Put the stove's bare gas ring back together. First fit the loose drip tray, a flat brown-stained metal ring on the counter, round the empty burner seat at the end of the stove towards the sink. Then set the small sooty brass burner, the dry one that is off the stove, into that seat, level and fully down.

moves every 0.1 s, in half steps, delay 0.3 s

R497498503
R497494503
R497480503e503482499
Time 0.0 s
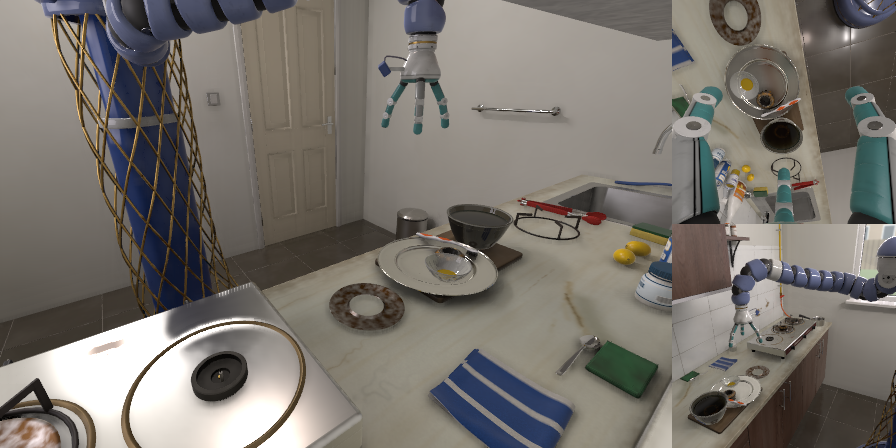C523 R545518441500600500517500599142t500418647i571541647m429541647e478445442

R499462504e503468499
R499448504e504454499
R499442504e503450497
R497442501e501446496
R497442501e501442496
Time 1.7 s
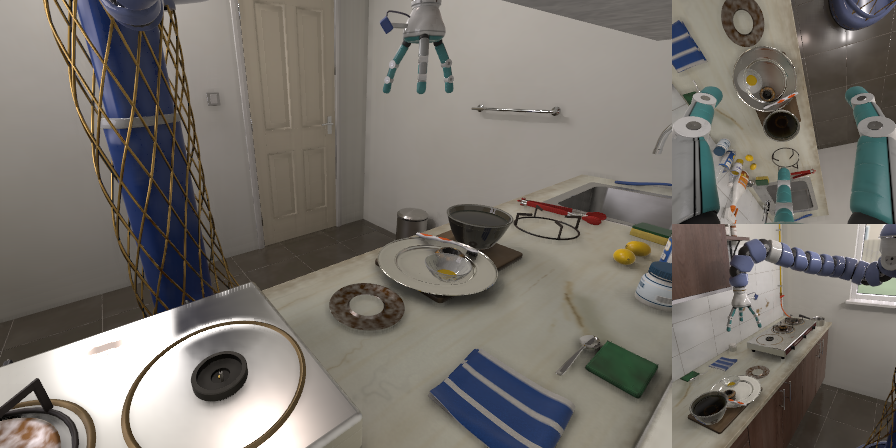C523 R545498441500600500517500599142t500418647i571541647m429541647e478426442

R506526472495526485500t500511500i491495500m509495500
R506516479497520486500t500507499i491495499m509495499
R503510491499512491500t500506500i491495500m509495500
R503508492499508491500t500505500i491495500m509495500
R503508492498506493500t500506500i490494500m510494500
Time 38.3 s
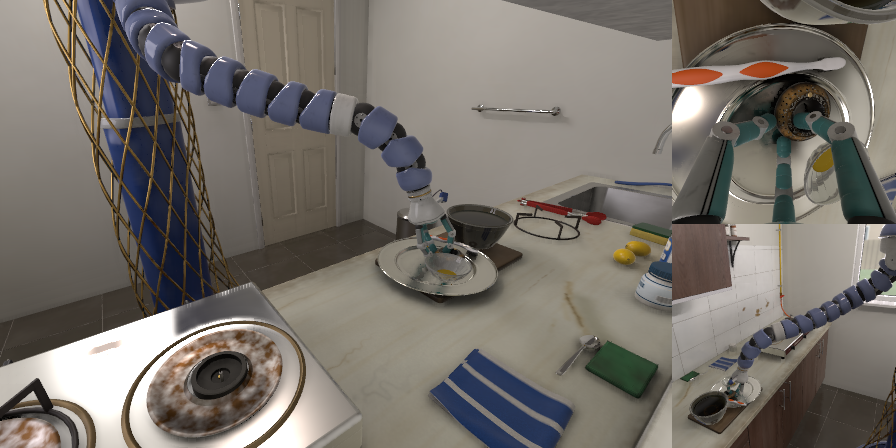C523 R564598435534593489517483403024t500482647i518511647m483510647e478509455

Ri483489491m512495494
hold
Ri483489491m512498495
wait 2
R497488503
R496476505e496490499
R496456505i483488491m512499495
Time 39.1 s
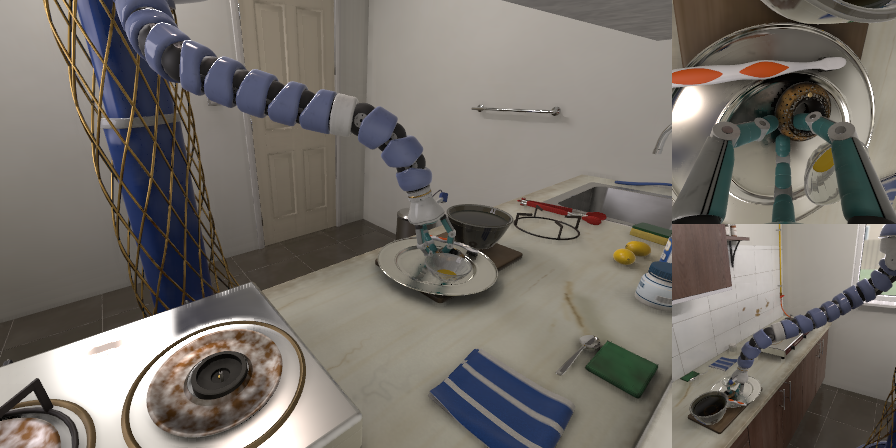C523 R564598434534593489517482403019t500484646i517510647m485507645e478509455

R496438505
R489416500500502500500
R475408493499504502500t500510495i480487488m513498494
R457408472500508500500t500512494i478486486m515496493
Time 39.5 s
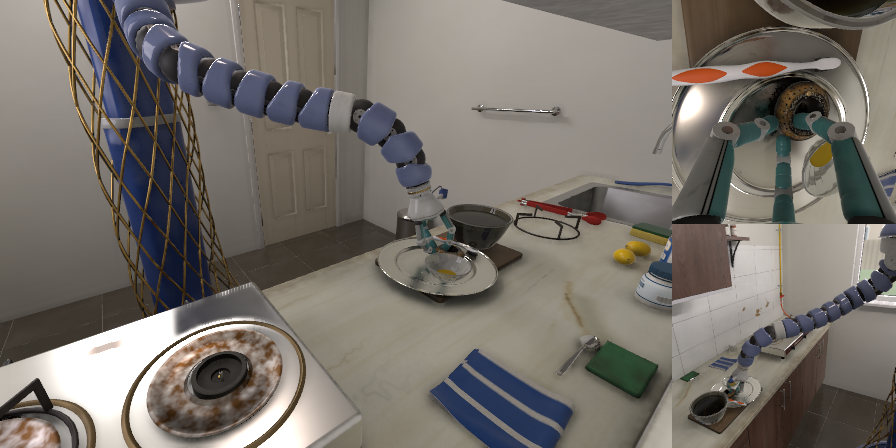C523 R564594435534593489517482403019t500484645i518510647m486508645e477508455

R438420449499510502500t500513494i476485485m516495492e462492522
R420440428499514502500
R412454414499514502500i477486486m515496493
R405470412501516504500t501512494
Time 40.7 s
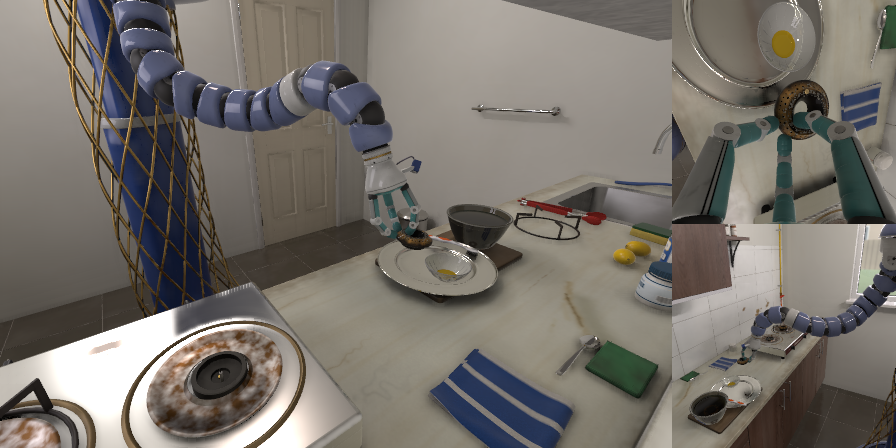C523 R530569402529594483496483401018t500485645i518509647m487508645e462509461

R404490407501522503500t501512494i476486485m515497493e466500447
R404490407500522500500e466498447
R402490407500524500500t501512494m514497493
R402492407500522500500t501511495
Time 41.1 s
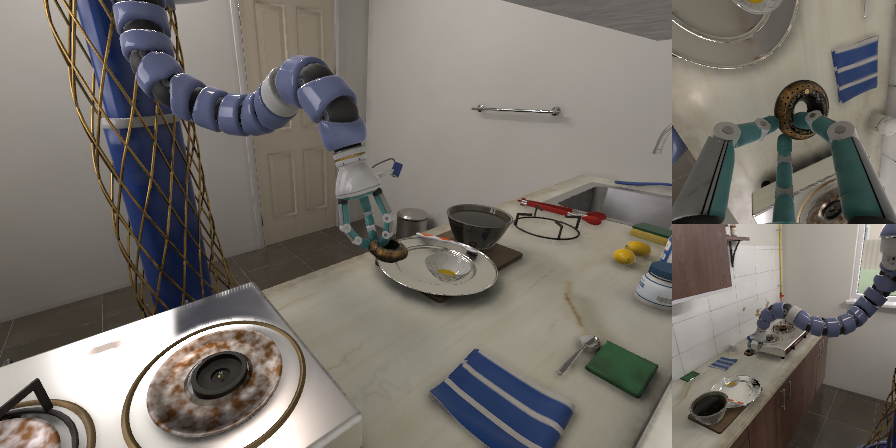C523 R514566386526594480484484403018t500485645i518509647m487508645e457510454

R404494407500522500500t501511495
R402498407499522502500t501511495m514497494
R403498409497520501500t501511495i475487485
R401498410498520499500t501511494
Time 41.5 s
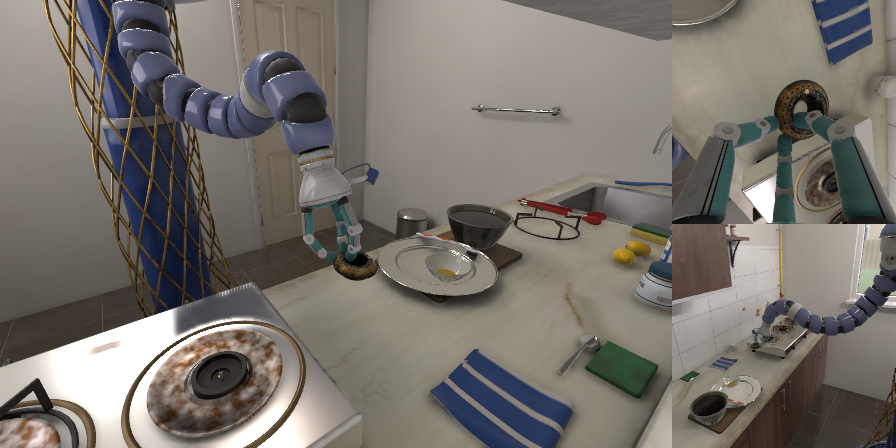C523 R498565370524594477471484405018t500485645i518510647m487508645e451510445

R401498410496520499500t502511494i475486484e446500433
R401498410496520499500t502511494e445504435
R403500411494518498500t502511495m514497493e444504437
R411506418494516498500t502510495
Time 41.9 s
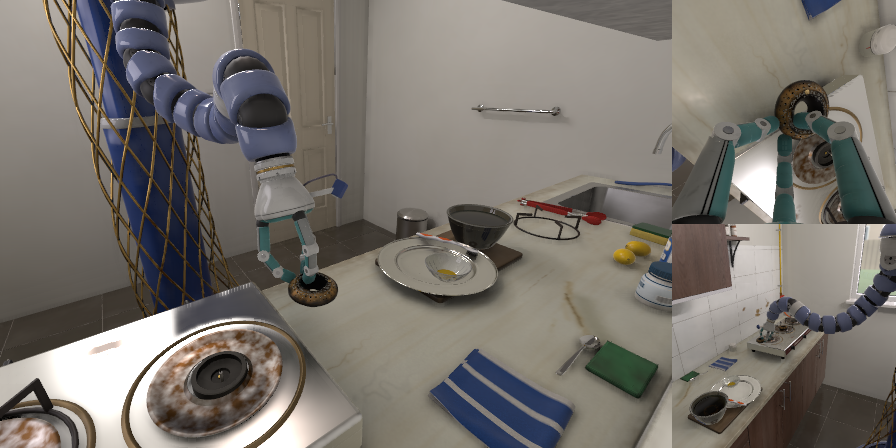C523 R482566354521594474460484410018t500485645i518510647m487508645e444512434

R421512426495514496500t502510495m514498494
R438516443495512496500t502510495
R450520456495512496500t502510495
R465520472t502510495
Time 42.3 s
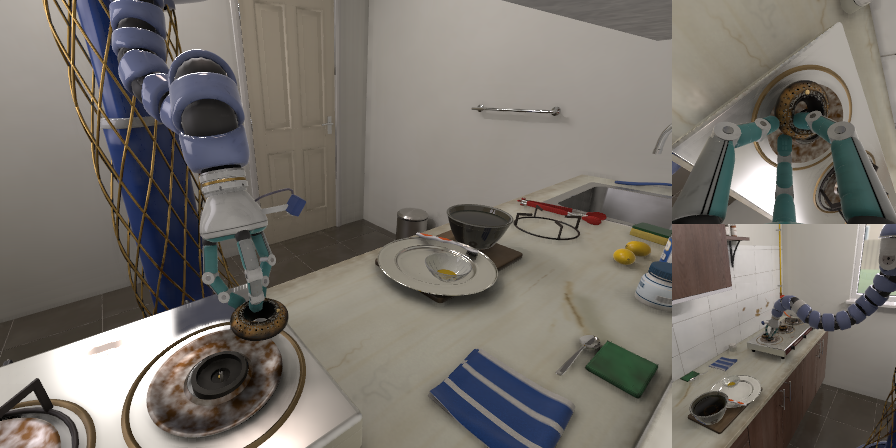C523 R467567339518594470451482415018t500485645i518510647m487508645e435513424

R475516482496504499500t502510495
R486508491t502510495
Rt502510495
Rt502510495
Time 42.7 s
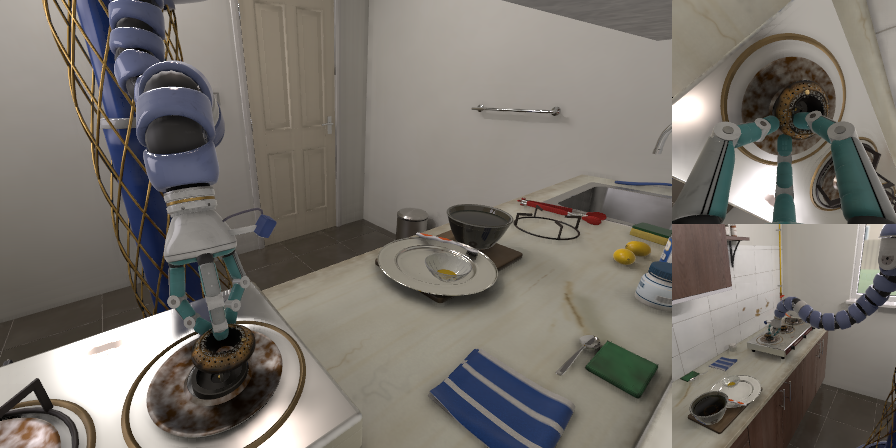C523 R459571331518593467446482418018t500485645i518510647m487509645e428515418

Rt502510495
Rt502510495m514499494
Rt502510495i475486483
Rt502510495
Rt502510495
Rt502510495
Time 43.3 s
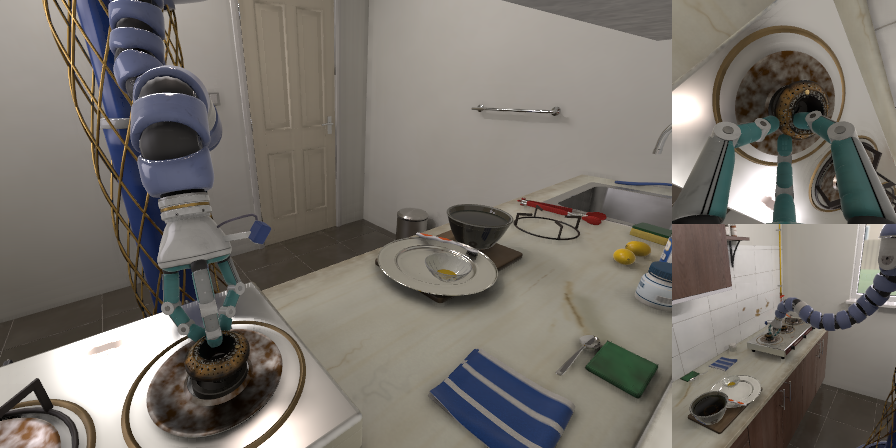C523 R458572330518592466446481418018t500485645i518510647m487509645e427516418

Rt502510495
Rt502510495
Rt502510495
Rt502510495
Rt502510495
Rt502510495i474486483
R499498504499500497500t502510495m514500494
R497502503t502510495
R495506502498500495500t502509495
R493510502496500494500t502509495
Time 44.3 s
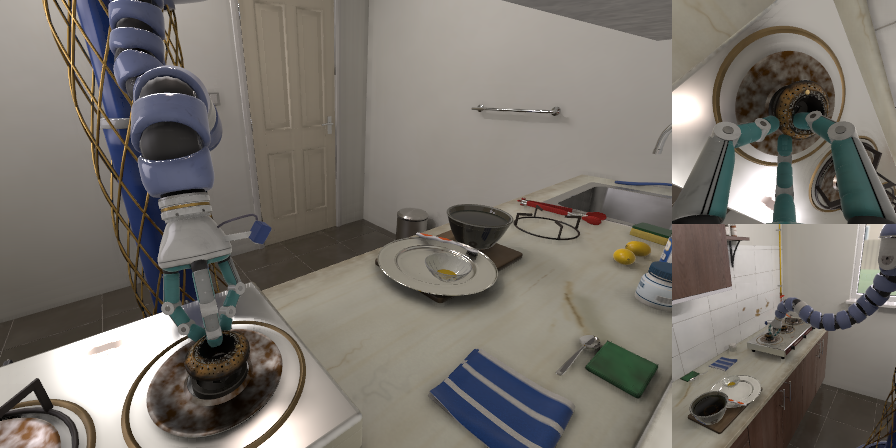C523 R458572330518592466446481418018t500485645i518510647m487509645e427517418

R494510504496500494500t502509496
R494510504t502509496
R497508503t502509496
R497508501t502510496
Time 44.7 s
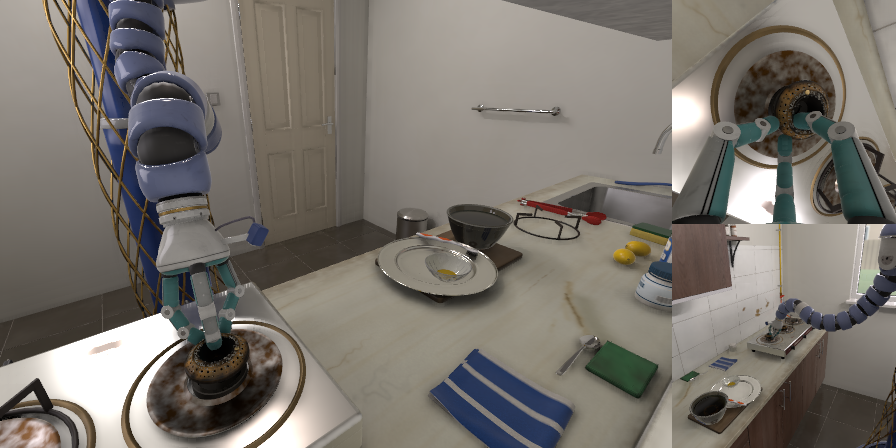C523 R458573330521591465445481418018t500485645i518510647m487509645e426518418

R499508502t502510496
R499508504t502510495
R499508504t502510495
R499508504t502509495m514499494
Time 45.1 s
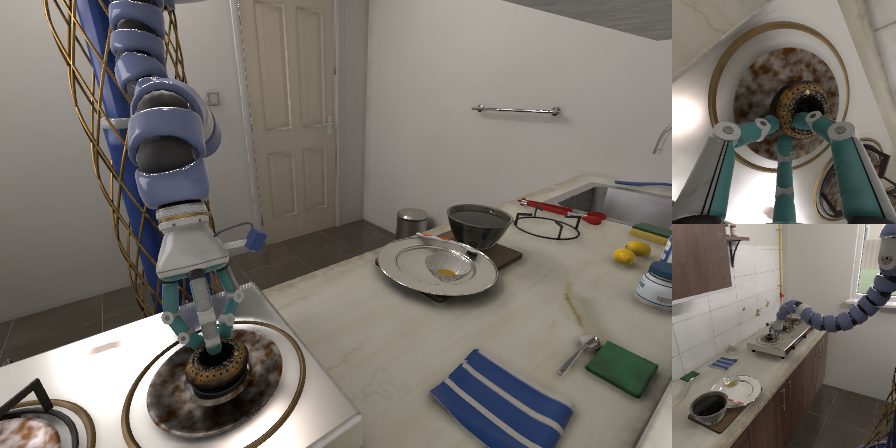C523 R458575330522591464445481419018t500485645i518510647m487509645e425520419

R499506502t502509495
Rt502509495
Rt502509495
Rt502509496
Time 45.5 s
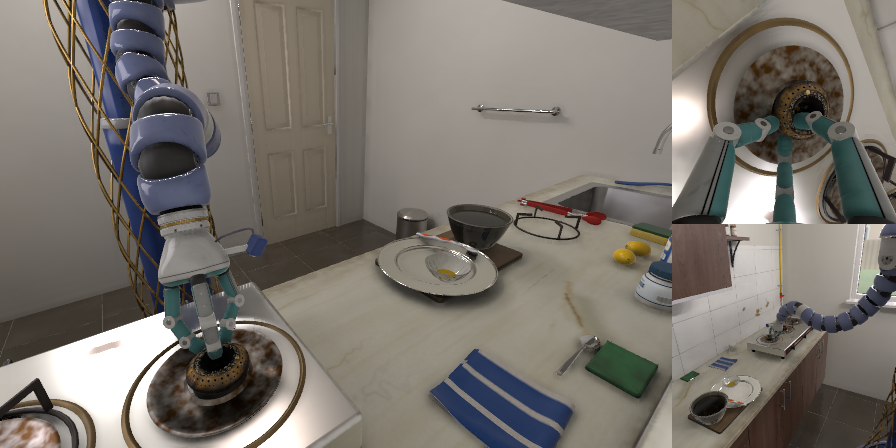C523 R458577330522591465445481419018t500485645i518510647m487509645e425521420

R499496502t502509496
Rt502509496
Rt502509496
Rt502509495
Rt502509495
Rt502509495
Rt502509496i475486484m512497495
Rt501504499i487493494m506500498
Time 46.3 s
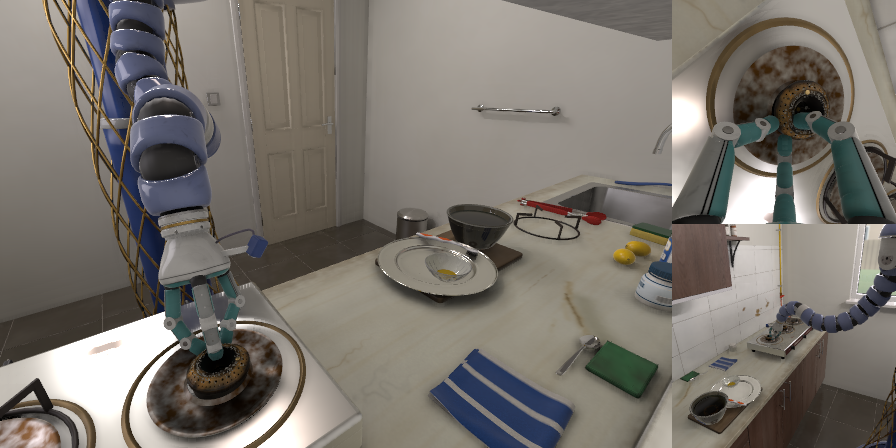C523 R458577330522591464445481419018t500485645i518510647m487509645e425521420

Rt500499500i500500501m500501500
Rt500498500i502501500m498502500
Rt500496499i503502499m496503500
Rt500488500i508505498m490506500
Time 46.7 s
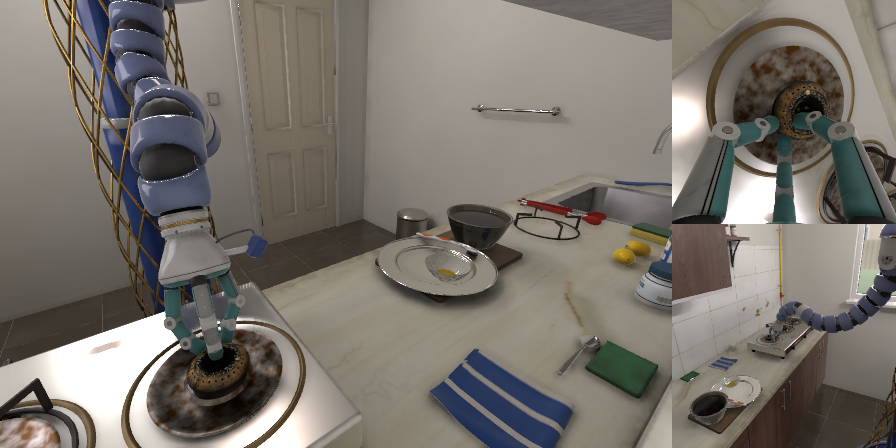C523 R458577330522591464445481419019t500484645i518510647m487508645e425521420

Rt500488501i508505499m489506501
Ri505503500
Rm496502501
hold
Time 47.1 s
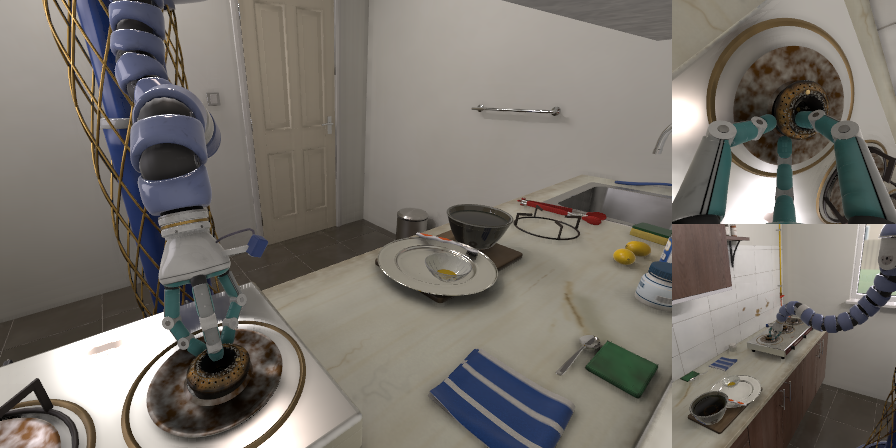C523 R458577330522591464445481419029t500479645i522512647m482511645e425521420

Ri499500500
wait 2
R497492503
R499480504
R499460504
R499442504
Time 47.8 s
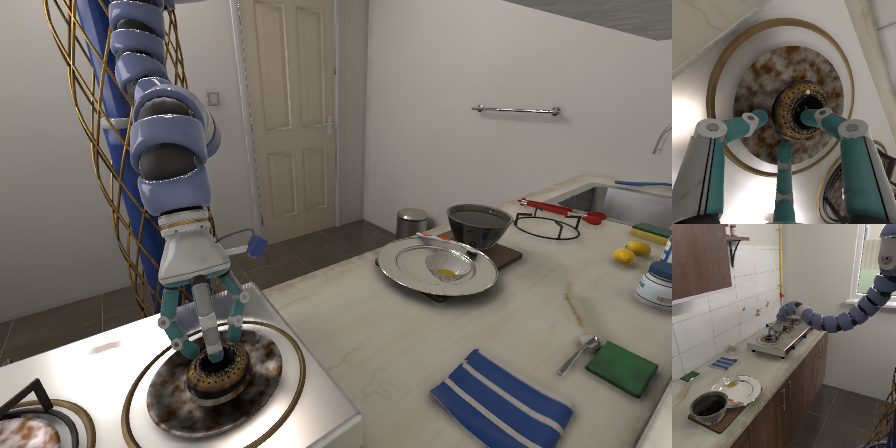C523 R458577330522591464445481419044t500470646i526516647m474516646e425521420

R494420511502502501500
R488404521503502503500
R485394531
R479392539503500503500e529446515
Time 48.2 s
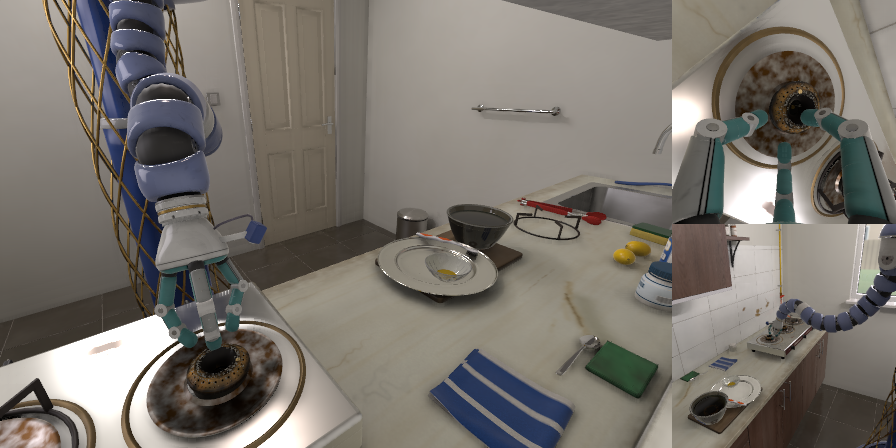C523 R458571331522591464445481419044t500470646i526516647m474516646e426519420

R479400539502500501500e528444523
R480416537500500500500
R485444529498500499500
R491470518
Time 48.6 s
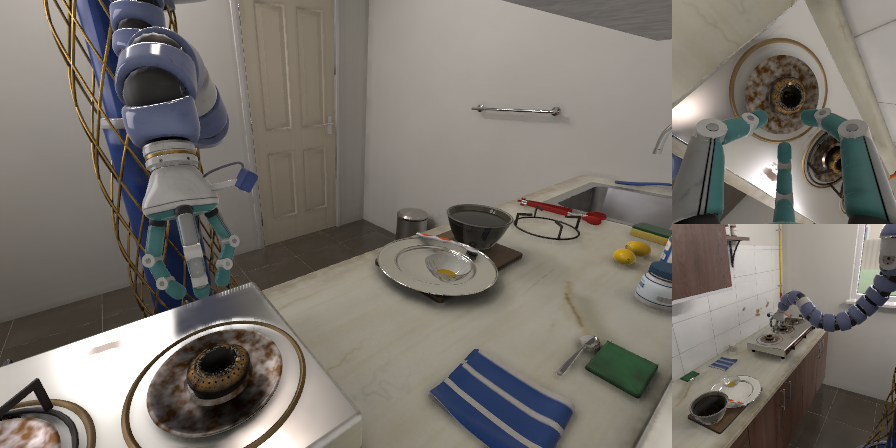C523 R455554335521591465445481419044t500470646i526515647m474516646e429512422

Re508480507
hold
hold
hold
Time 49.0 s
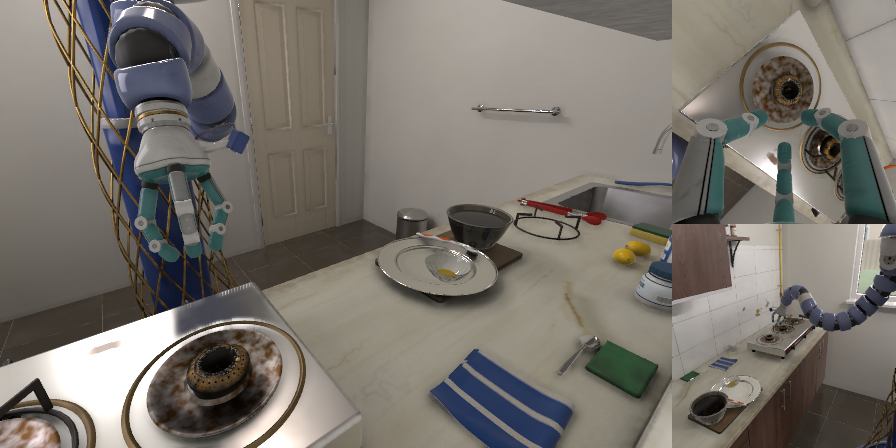C523 R453545339522591464445481419044t500470646i526515647m474516646e433506426

hold
R497498503
hold
R497498503
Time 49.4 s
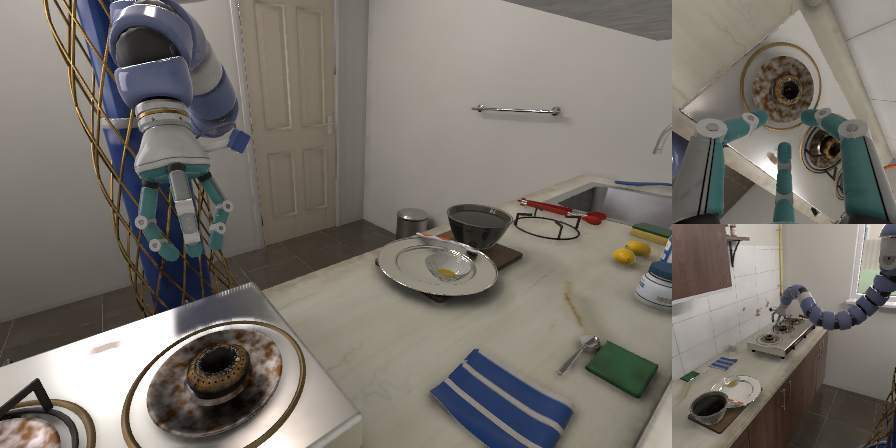C523 R453545339521591464445481419044t500470646i526515647m474516646e434504427

R495498502
hold
hold
hold
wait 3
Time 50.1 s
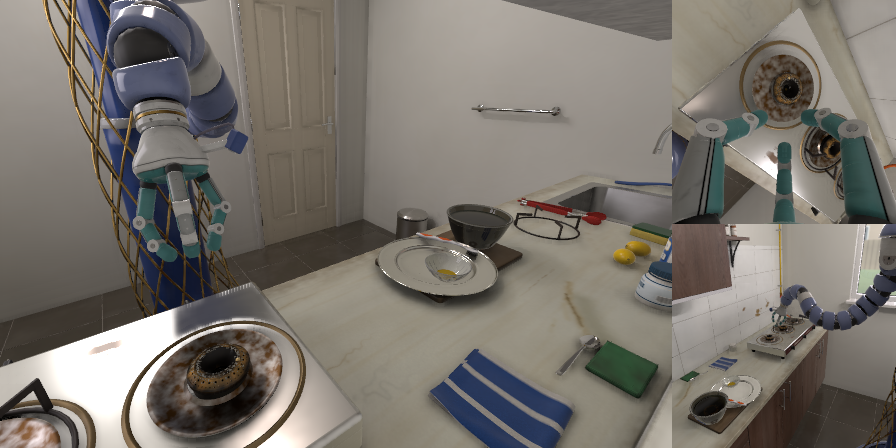C523 R453545339521591464445481419044t500470646i526515647m474516646e434504427

hold
hold
hold
hold
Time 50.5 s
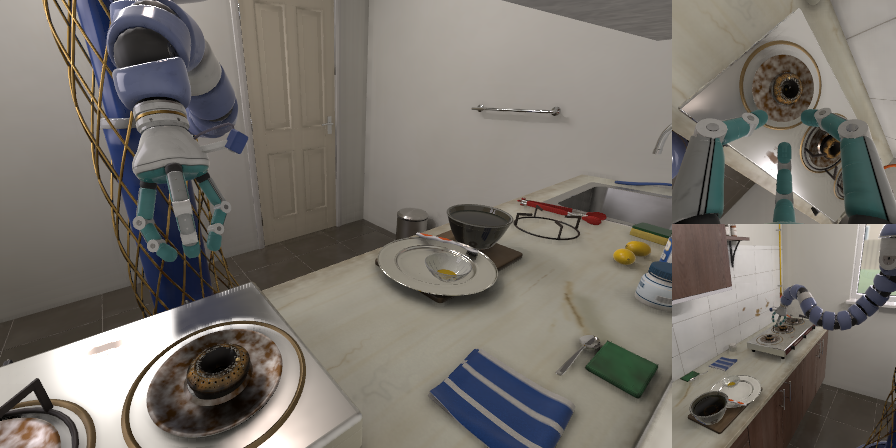C523 R453545339521591464445481419044t500470646i526515647m474516646e434504427

hold
hold
hold
hold
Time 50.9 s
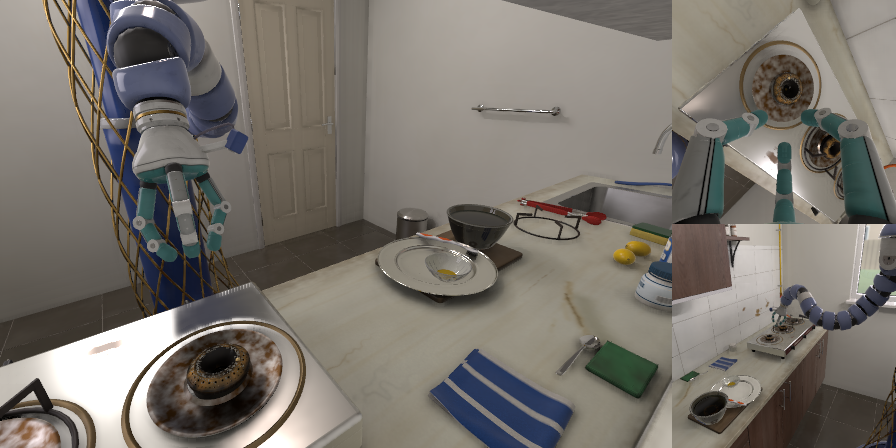C523 R453545339521591464445481419044t500470646i526515647m474516646e434504427

done
